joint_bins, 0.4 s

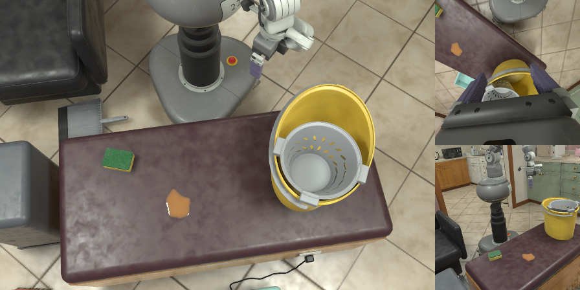R joints 22 29 -3 132 4 19 -28, 351 -147 440, 0 0 -100, 0 100 0, 94. Torso joints 156. Camera 585 -679 1368, -20 27 -94, 80 60 0

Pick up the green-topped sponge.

128 128 128 128 128 128 128 255 98
